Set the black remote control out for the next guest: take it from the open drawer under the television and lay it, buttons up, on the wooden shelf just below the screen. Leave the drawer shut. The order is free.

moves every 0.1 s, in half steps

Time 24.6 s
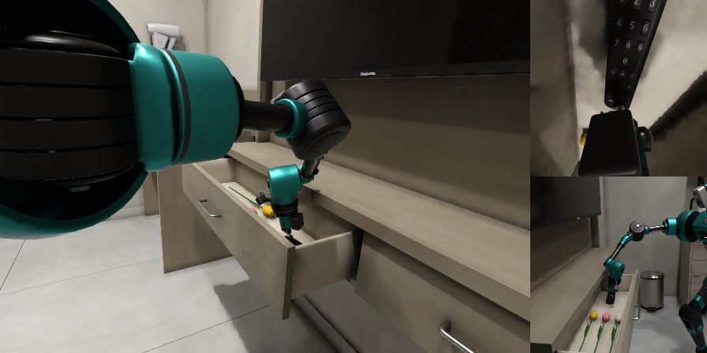C517 R525598417520597511448520417000e521512356

R500504500500500502500
R500506500497500504500
R500506500497500504500
R498504500497500504500
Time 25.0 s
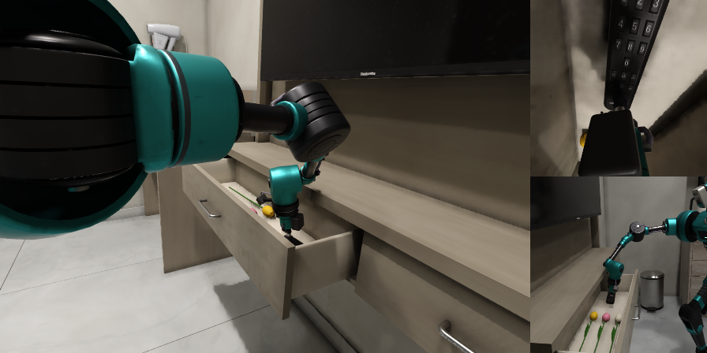C517 R525599417518598510448518417000e521513356

hold
hold
hold
R488488500500500502500
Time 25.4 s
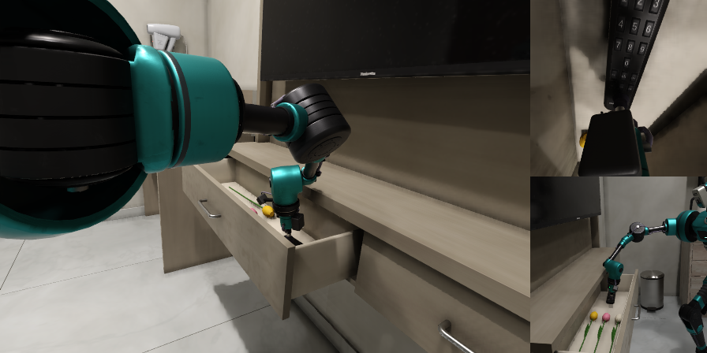C517 R524599417516598509448516416000e521514356

R474468500497500506500
R462440499494502509500
R458422497492506511500e507458493
R470406495494512509500e513452484
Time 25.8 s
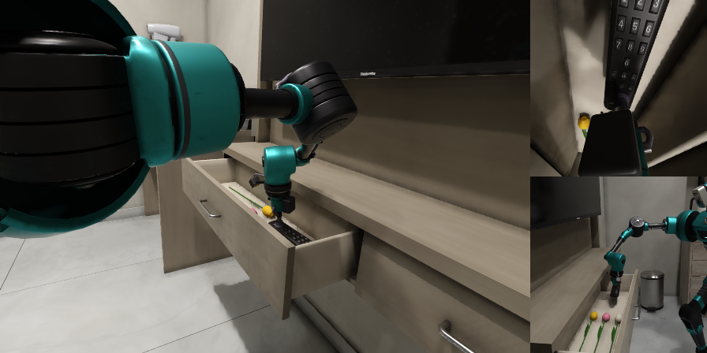C517 R516585417510599505444509418000e522506355

R487394494497514506500
R501390492
R514392492498504502500
R526394492
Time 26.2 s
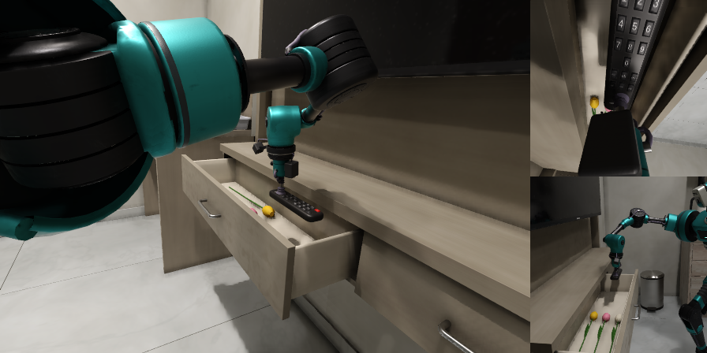C517 R517561415507600504439507421000e525493349

R539402495
R567428499
R593460504500502498500
R604484508
